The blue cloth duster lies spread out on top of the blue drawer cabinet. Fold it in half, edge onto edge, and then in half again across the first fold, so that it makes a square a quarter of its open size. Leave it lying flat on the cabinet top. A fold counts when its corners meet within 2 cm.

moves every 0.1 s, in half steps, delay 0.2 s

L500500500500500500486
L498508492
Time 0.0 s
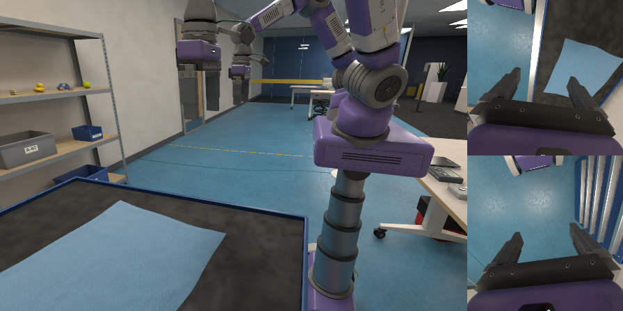C521 R507530471500600500471500404094e571440494 L485522368500600500471500404094e556441379

L495522480
L493540465
L492552454
L490562446
L488570440
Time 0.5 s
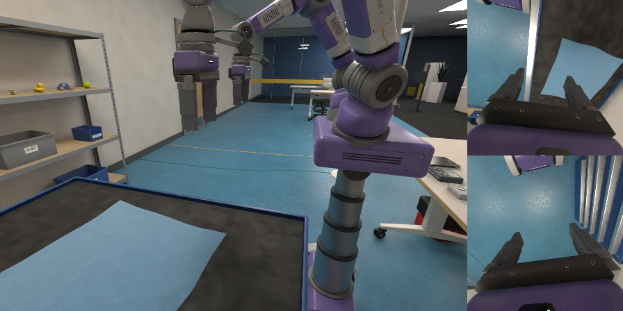C521 R507530471500600500471500404094e571440494 L483531360500600500471500404080e552444377

L488574435
L487574434
L488574435
L488574435
L486574436
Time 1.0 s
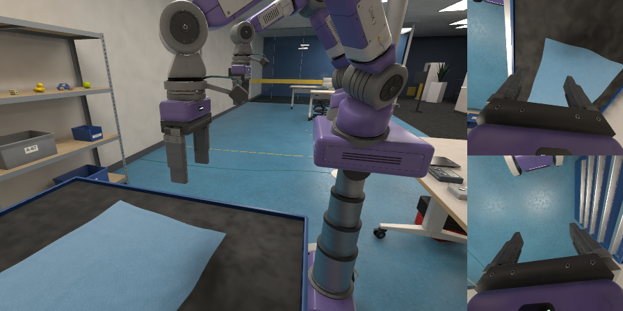C521 R507530471500600500471500404094e571440494 L481549344500600500471500404080e542457369

L485574435
L487568438
L490560443
L493548456
L493536465
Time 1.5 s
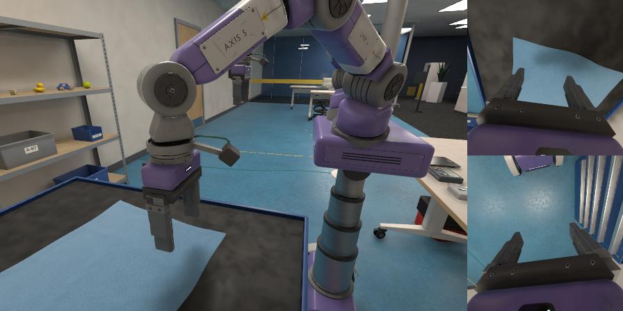C521 R507530471500600500471500404094e571440494 L477568328500600500471501404080e535475361

L494530478
L498532492
L500530500
L500522500
L500514500
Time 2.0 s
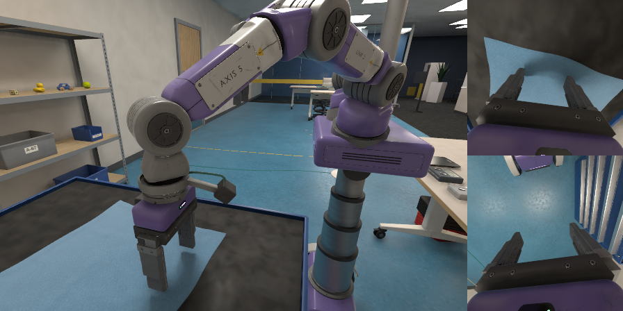C521 R507530471500600500471500404094e571440494 L477577322500600500471500404080e533485358

hold
hold
L500502500
L500504500
L500508500
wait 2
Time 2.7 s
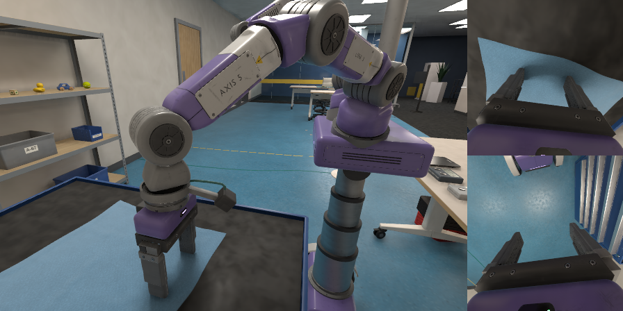C521 R507530471500600500471500404094e571440494 L476579322500600500471500404080e532486358

hold
L512506500500498500500
L524504502500496500500
L541504504500492500500
L555504508500490500500
L567504508499488498500
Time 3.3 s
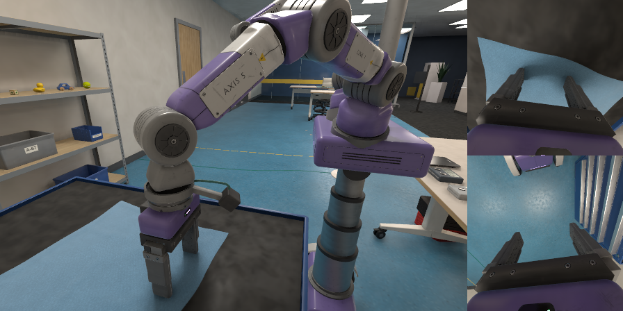C521 R507530471500600500471500404094e571440494 L480579323500600500473500404080e535481358

L571504508499488498500
L574504508502488499500
L574504508502488499500
L567504508500488500500
L559504510500488500500
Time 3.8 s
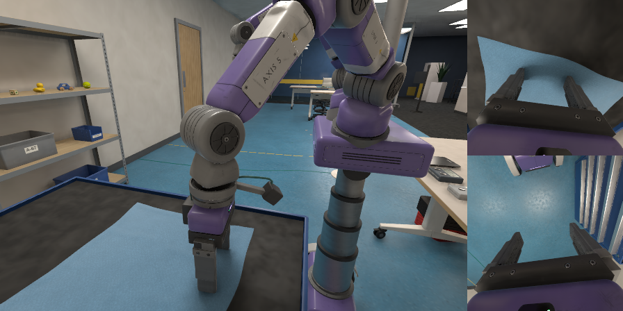C521 R507530471500600500471500404094e571440494 L497579325500600500483500401080e543469357

L548504507499490498500
L534502503499494498500
L517496502
L506486499
L499470494
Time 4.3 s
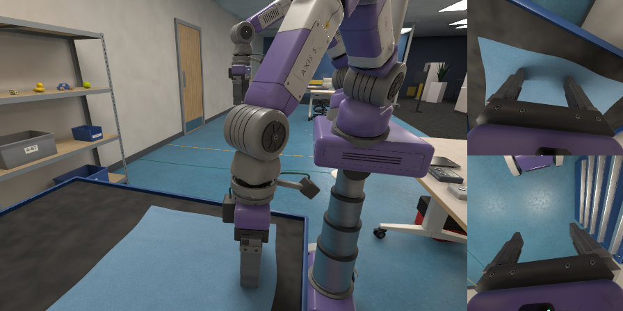C521 R507530471500600500471500404094e571440494 L509579327500600500491500400080e547463358

L497458483501502502460
L492454463501504502460
L488454442501506502460
L483460422502506503500
L480468410500506504465
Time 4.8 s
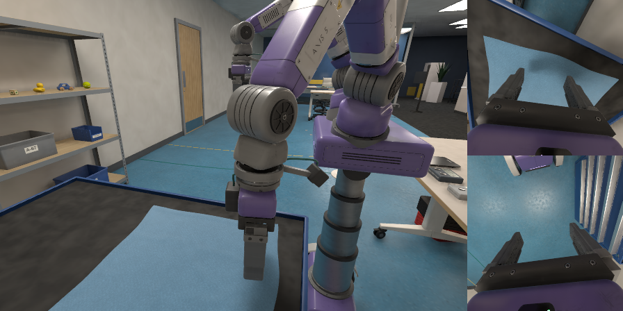C521 R507530471500600500471500404094e571440494 L509570321499600500489500401072e551460357

L478480402500506504500
L480490401500506504500
L480504410500506504500
L482512420500506504500
L487518441500504504500
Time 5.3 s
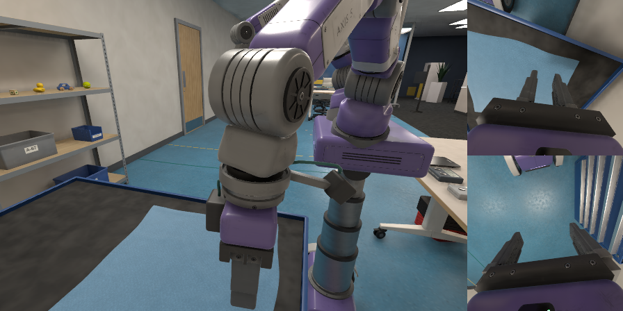C521 R507530471500600500471500404094e571440494 L504563296496600501483501401030e550476347

L490518459498504504500
L494512478
hold
hold
L500500500500500500500
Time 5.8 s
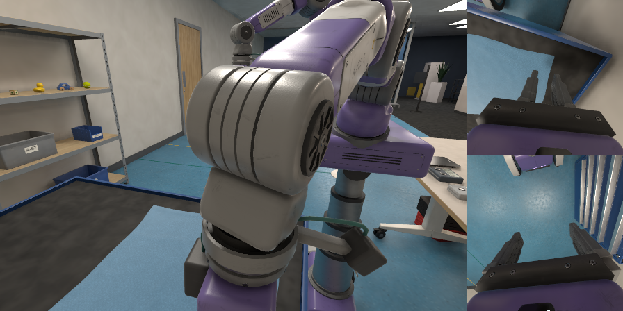C521 R507530471500600500471500404094e571440494 L501567285493600501480500402030e548491343

hold
L500500500
L500504500
L494526501501502506500
L488550500503504510500
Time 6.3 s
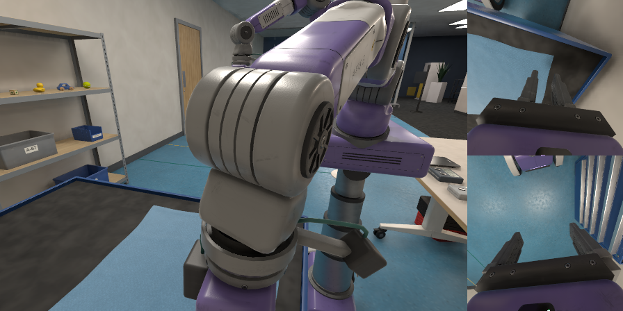C521 R507530471500600500471500404094e571440494 L501567285493600501480500402030e548491343

L493552500502504508500
L496540500
L498524501
L500514500
L501506502
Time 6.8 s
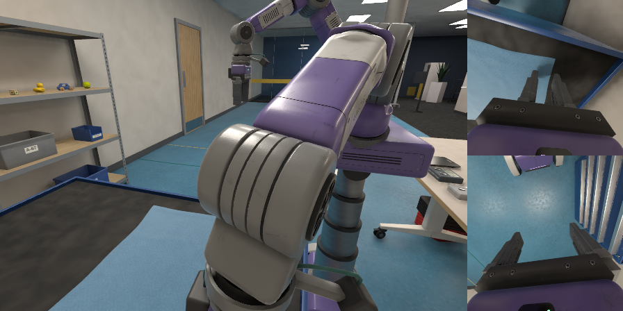C521 R507530471500600500471500404094e571440494 L499578285488599503477500403030e548498341

L502504508500500500491
L503504510
L503504512500500500481
L503504512
L503504510500500500491
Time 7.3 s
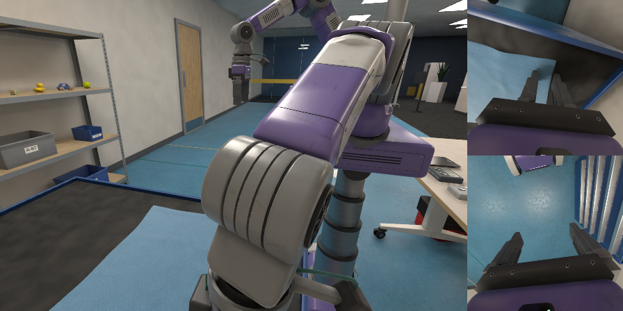C521 R507530471500600500471500404094e571440494 L500579286488599503477500403026e549494341

L501504506500500500495
L500504504
L500504504
L501502506
L502490508
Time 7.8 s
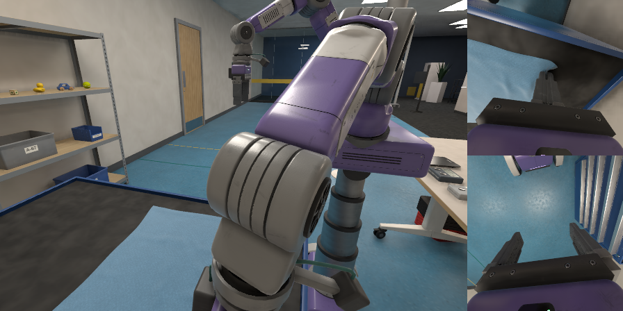C521 R507530471500600500471500404094e571440494 L500579288487599502478499403003e549492342

L503474512
L505456520
L508446530
L511446542
L513450550
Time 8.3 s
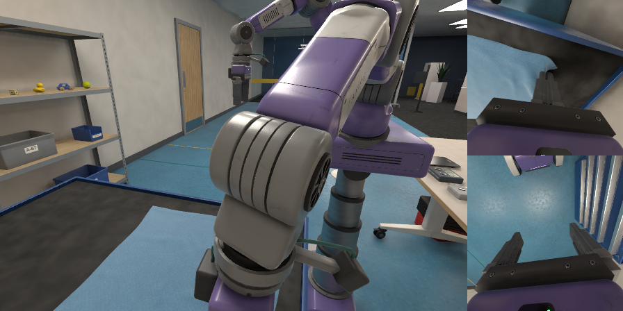C521 R507530471500600500471500404094e571440494 L501572292488599502478499403003e551480344

L515456558
L515462565
L516468572502500499500
L518474575
L519482577496500500500
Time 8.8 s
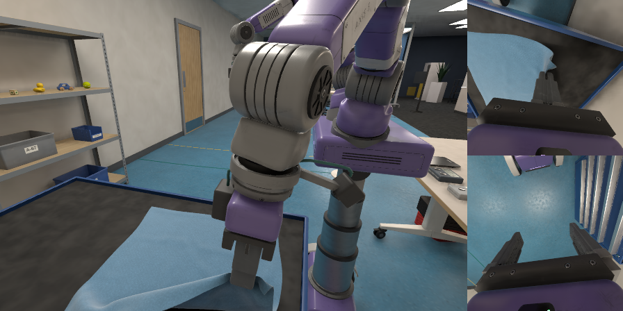C521 R507530471500600500471500404094e571440494 L505560307488599502478499403003e556460353

L520490579489500502500
L520498579483500503500
L519506577480500505500
L517512569477500504500
L514516561477500504500
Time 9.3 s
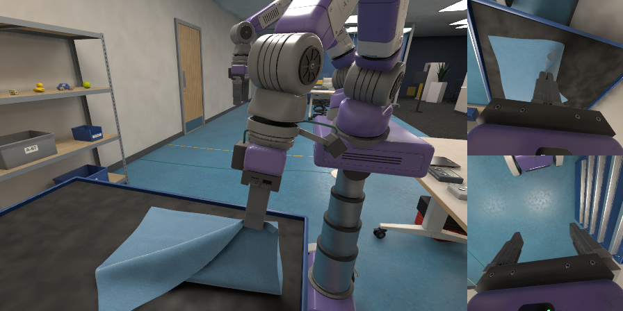C521 R507530471500600500471500404094e571440494 L509557328486599493478489403003e561446366

L511516547481500504500
L507514533488500503500e485492530
L504514523489500502500e478498526
L505516520490500503500
L504516523490500503500
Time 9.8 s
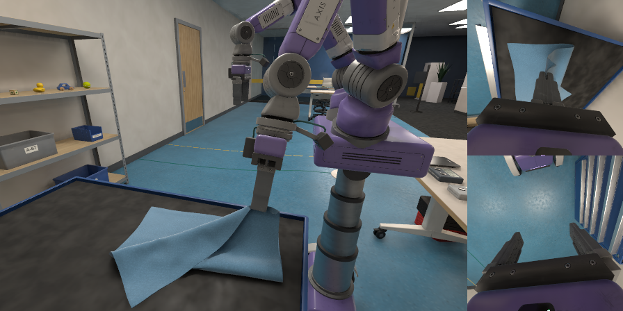C521 R507530471500600500471500404094e571440494 L513561341482595476478472406003e557442376

L507520524493498500500
L507520521493498500500e402534635
L503510512489500502500e402550658
L497500511487500505500e432548631
L500506512489500504500e458542584
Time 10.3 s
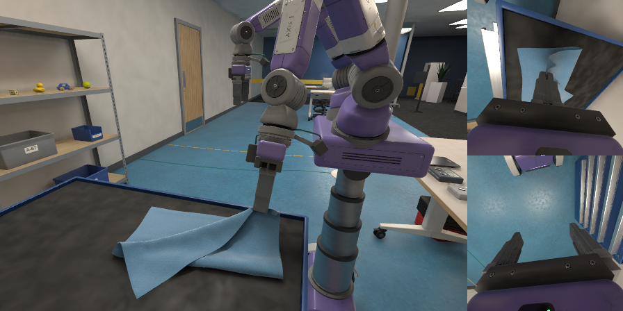C521 R507530471500600500471500404094e571440494 L514566347481593469478465409003e537448403

L503512510489500504500e466542566
L503520510486500504500e462558575
L503526512483500503500e460578587
L502520511488500503500
hold
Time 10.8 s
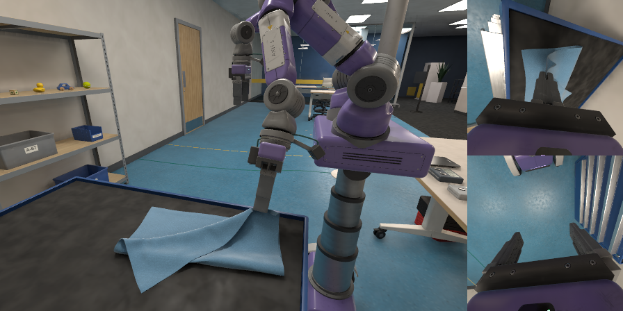C521 R507530471500600500471500404094e571440494 L514569350478588458480454414003e526463425

hold
hold
hold
hold
L506512506494500501500
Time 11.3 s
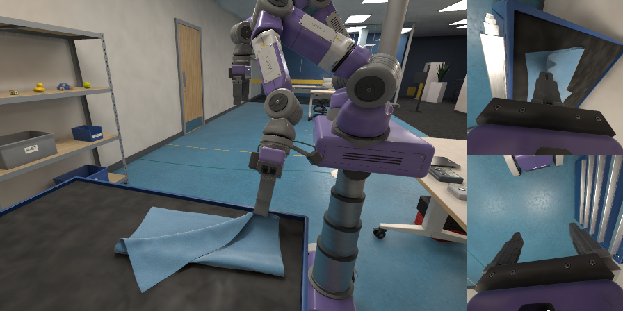C521 R507530471500600500471500404094e571440494 L515571351477586455481450415003e525466429

L510520510488500503500
L507520508486500504500
L502514503490500503511
hold
L501502502
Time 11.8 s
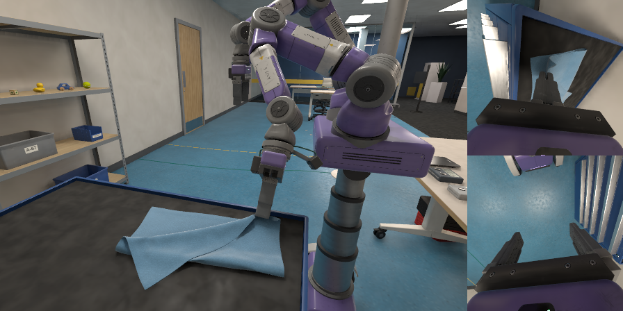C521 R507530471500600500471500404094e571440494 L516575352475582448482444420003e523478439

hold
L500500504502500499500
L506502506512498493500
L508504507524496489500
L510506506530496488500
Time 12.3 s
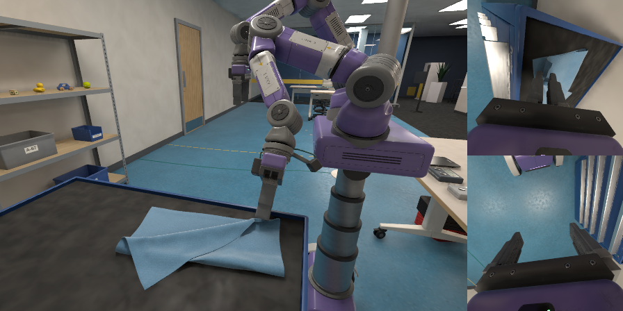C521 R507530471500600500471500404094e571440494 L516575353476582449481444419014e523475436

L511506507531498487500
L512506509530498485500e542420360
L512508509529498486500e561430338
L508512507522498490500e571450330
L502508503516500496500
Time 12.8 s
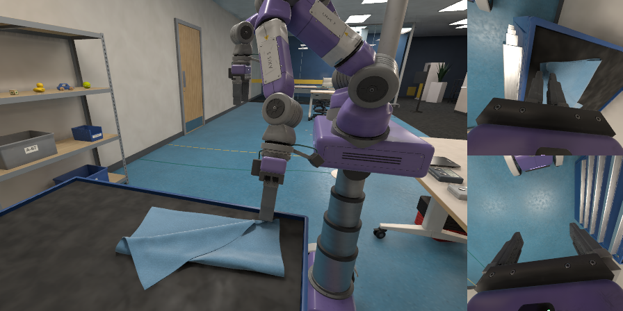C521 R507530471500600500471500404094e571440494 L519577356489596473479471407014e532453401

L498496501510500497500
L497490499509500495500
L499496503511500496500
L501502506513500495500
L500504507518500492500
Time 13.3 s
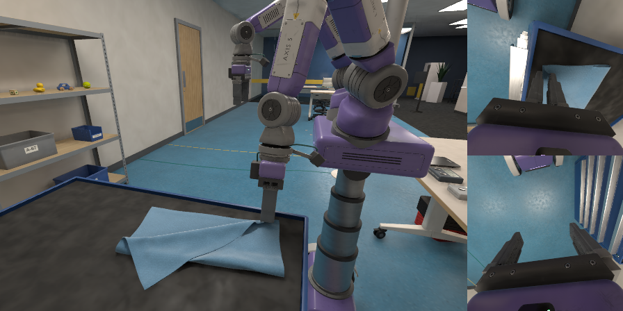C521 R507530471500600500471500404094e571440494 L519577356494599484478483404014e548449373

L501504509525500491500
L499490505519498494500
L493474500510496497516
L482466492502488499500
L474468483500478500500
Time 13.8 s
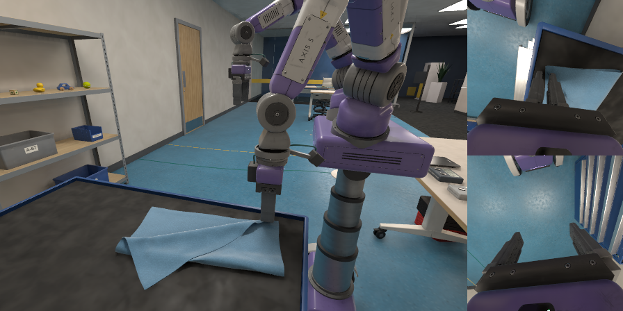C521 R507530471500600500471500404094e571440494 L519576357500600500479500402014e555451363

L460470470500470500500
L449472460500466500500
L436474454500466500500
L429476449500466500500
L426482443500464500500
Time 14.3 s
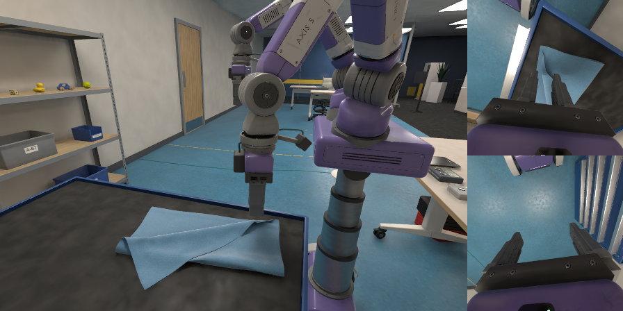C521 R507530471500600500471500404094e571440494 L509567349500600500503500400030e554452363

L424488440500464500500
L421494439498466501500
L422498441498466501500
L424502444498466501500
L430508446498466501500
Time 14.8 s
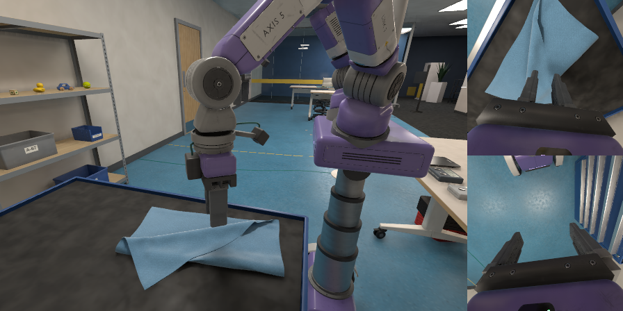C521 R507530471500600500471500404094e571440494 L489563334500600500535500406030e544465360

L441514453498470501500
L453516462499474503500
L467512475499478503500
L479510484500484500500
L489506493500492500500
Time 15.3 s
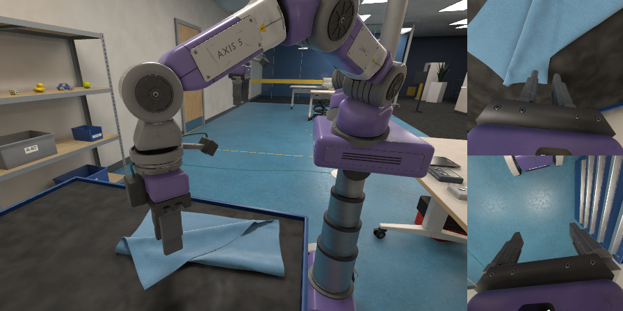C521 R507530471500600500471500404094e571440494 L473566322500600500560500420030e533484358

hold
L499500498
hold
L500504500
L499526503
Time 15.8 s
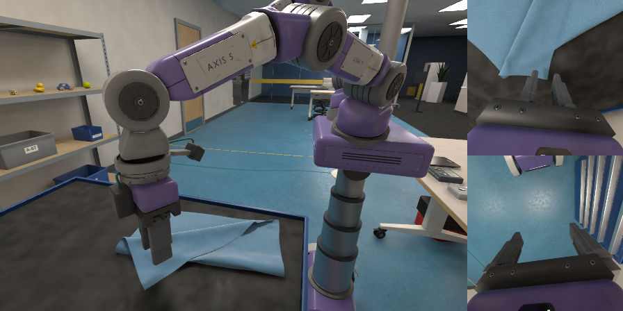C521 R507530471500600500471500404094e571440494 L471567320500600500564500423030e532487358

L503550505500504500500
L502554503
L501542502
L500526500
L500516500
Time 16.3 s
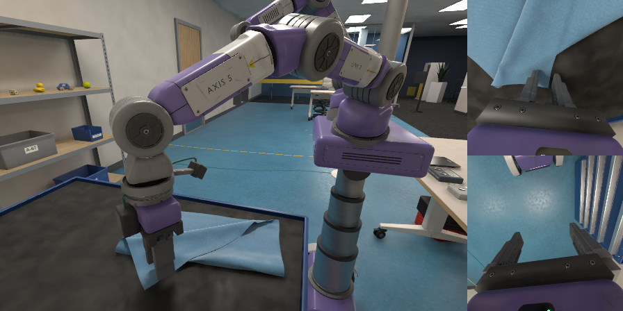C521 R507530471500600500471500404094e571440494 L471578321500600500563500422030e531492358

L498506501
L496504505500500500491
L493506508
L492504509500500500481
L494504510
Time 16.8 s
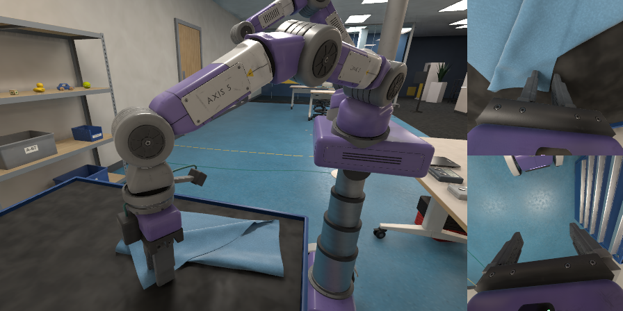C521 R507530471500600500471500404094e571440494 L471579322500600500563501422027e530494358

L495504507499500498494
L495506507499500498495
hold
L499506503
L498504504
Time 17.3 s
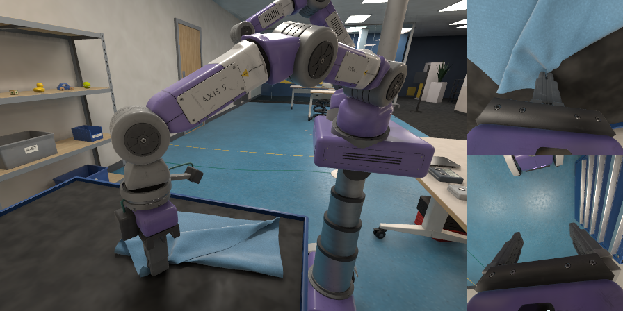C521 R507530471500600500471500404094e571440494 L469579323500600500563500422003e529494359

L500492504
L504476507
L505458513500506500500
L506448522500514500500
L504446530498522501500
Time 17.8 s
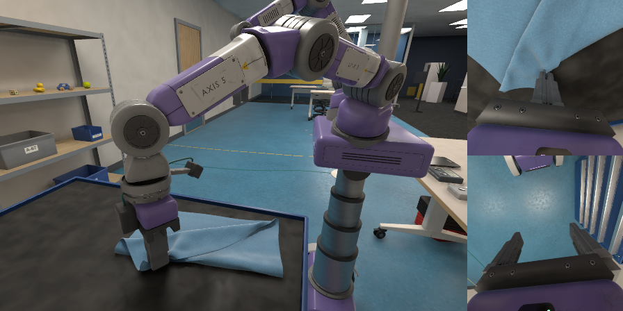C521 R507530471500600500471500404094e571440494 L470574325500600500562500421003e530489360

L500452537496526498500
L498460540492526493500e505458520
L496466546486528492500
L495472551482528492500
L494478554482528492500
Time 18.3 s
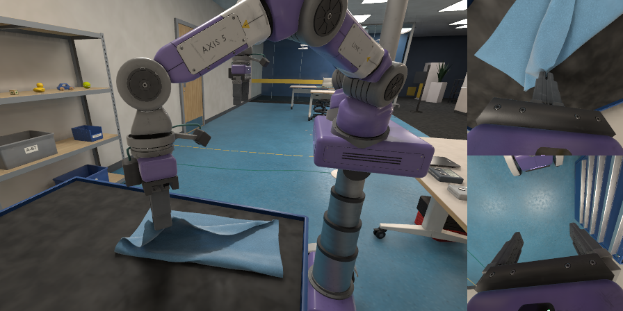C521 R507530471500600500471500404094e571440494 L470562335503600493542493409003e532475365

L491488556483528494500
L487496554481526495500
L487506554481526495500
L486512552479528496500
L487520549480528498500
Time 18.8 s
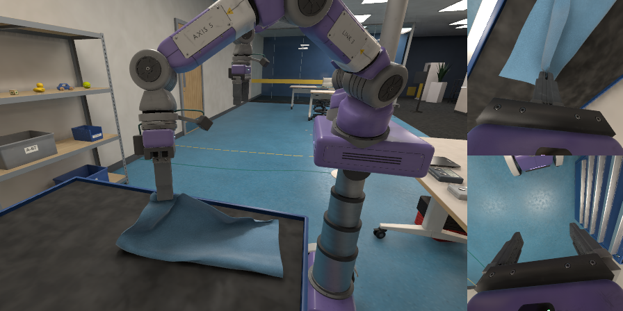C521 R507530471500600500471500404094e571440494 L467560350504597475517474405003e529467376

L485526546481528499500
L484534537479528500500
L484536532480528502500
L487534526482524501500
L490528515485520502500
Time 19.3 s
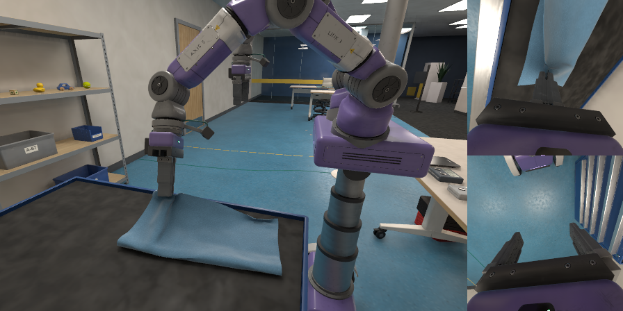C521 R507530471500600500471500404094e571440494 L463567361496590457492457410003e524468388

L495520507492512502500
hold
hold
hold
L488510519494500501500
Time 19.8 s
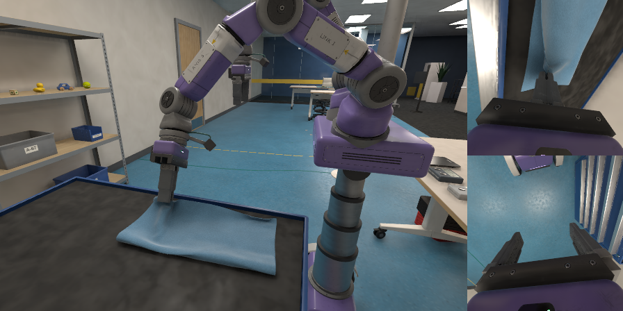C521 R507530471500600500471500404094e571440494 L461572363491587452484451415003e522470392

L476520535488500503500
L482520529487500501500
L493514511489500502511
hold
L503502501498500501500
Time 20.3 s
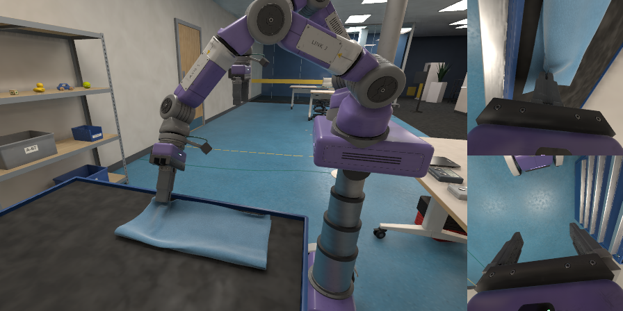C521 R507530471500600500471500404094e571440494 L458575368490582444484443419003e518475399

L501500502
L499500505502500499500
L498502508512500497500
L497502511525500495500
L495504512531500494500
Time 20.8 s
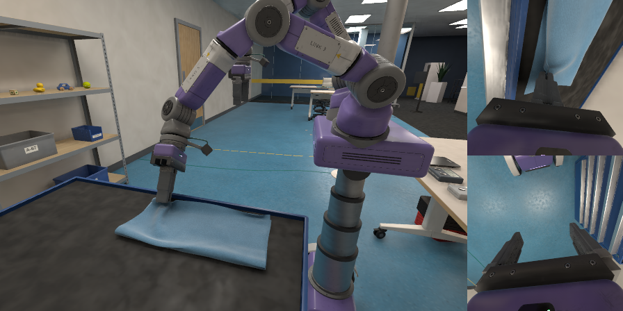C521 R507530471500600500471500404094e571440494 L458576369490584447484446417010e518475398

L495504512534500494500
L494504513534500494500
L496504514533500493500
L499506514533500493500
L500506512531500494500
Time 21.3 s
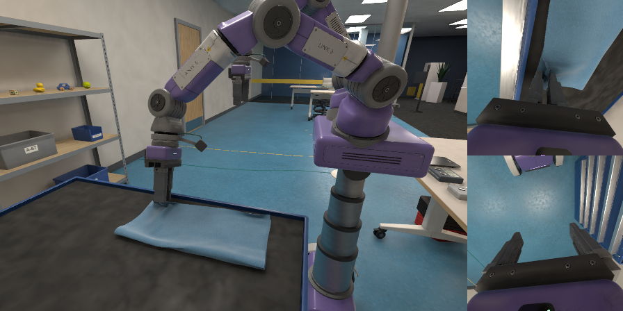C521 R507530471500600500471500404094e571440494 L457577373495596474482473405014e521477385

L502506511531500494500
L502502511531500494500
L501488506520498498500
L501476502507494500500
L499472498502484499500
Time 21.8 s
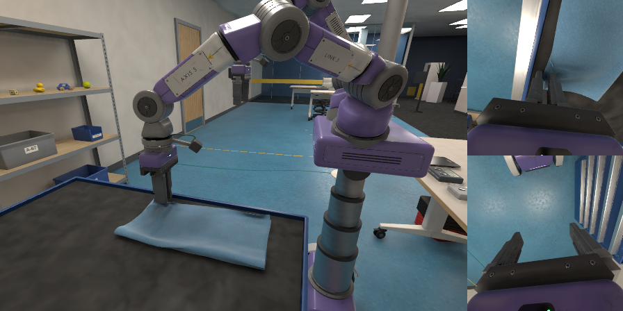C521 R507530471500600500471500404094e571440494 L457577375500600499482500402014e522481376

L498476497500474500516
L496478493500468500500
L495478491500466500500
L493478488500464500500
L496480489500464500500
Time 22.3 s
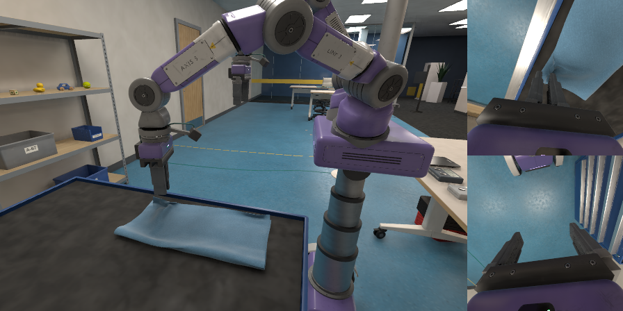C521 R507530471500600500471500404094e571440494 L456570374500600500505500400018e523478377

L493482488500464500500e501500497
L492484486500464500500
L493488483500464500500
L493488483500464500500
L492490482499464498500
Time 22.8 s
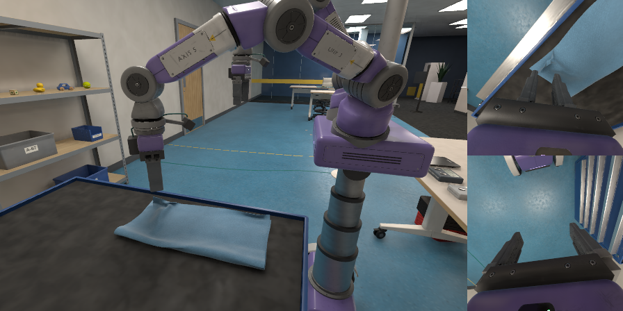C521 R507530471500600500471500404094e571440494 L454565370500600500539500408030e523478377

L491492484500464500500
L491496484500466500500
L492498482500466500500
L492500482500464500500
L492502482500464500500
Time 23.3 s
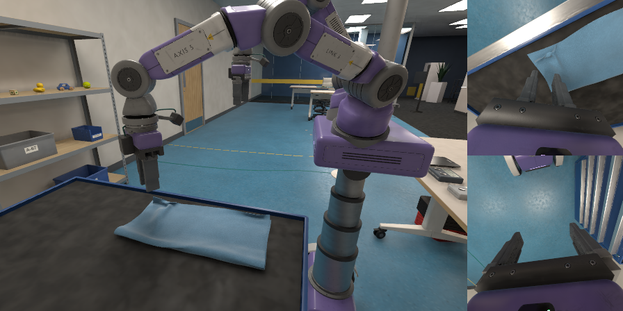C521 R507530471500600500471500404094e571440494 L452563366500600500567500426030e522480378

L493504483500464500500
L493506483500464500500
L494508485500464500500
L493512488500466500500
L494512490500468500500
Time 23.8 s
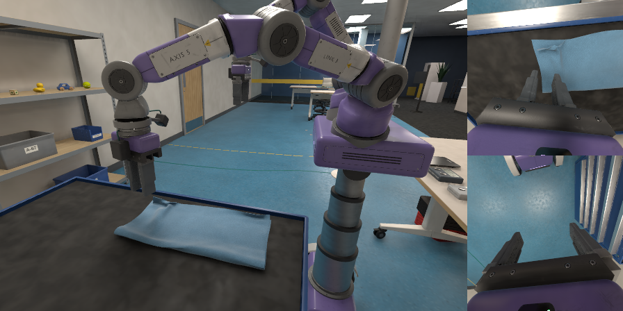C521 R507530471500600500471500404094e571440494 L450565361500600500588500452030e520485378

L497512490500472500500
L497510495498478501500
L498508497500484500500
L499504498500492500500
hold
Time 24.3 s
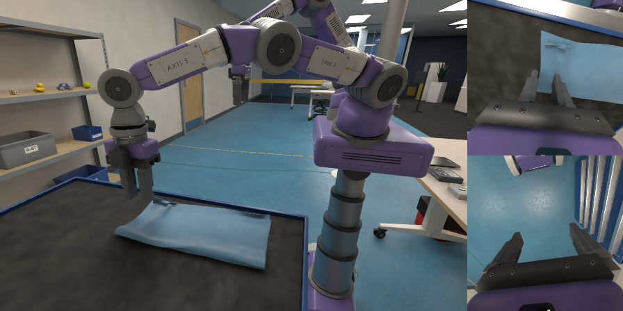C521 R507530471500600500471500404094e571440494 L449567360500600500597500475030e519489379

hold
hold
L506504506
L511506512500502500500
L516508516500504500500
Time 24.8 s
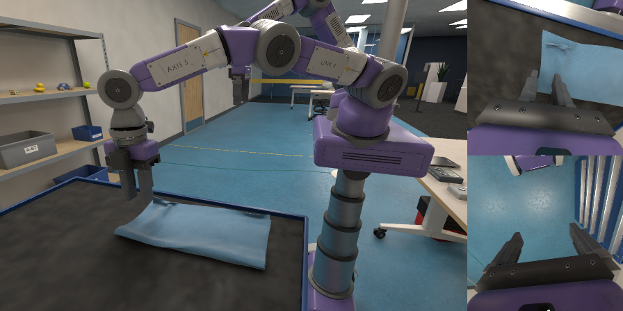C521 R507530471500600500471500404094e571440494 L450568360500600500597500475030e519489378

L519510521500504500500
L522512522500504500500
L519512521500504500500
L516512516
L511512512500502500500
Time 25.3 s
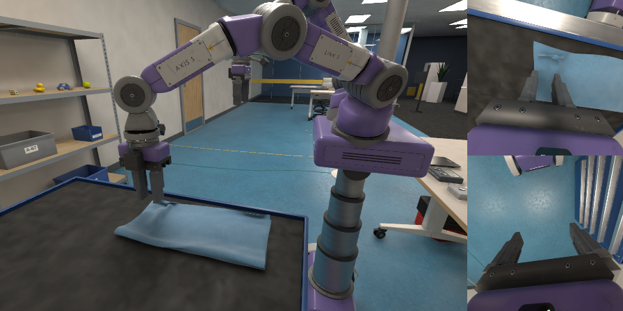C521 R507530471500600500471500404094e571440494 L454571365500600500596500472030e521481379

L509518516500502500500
L508526526
L508528530
L504522528
L503514521
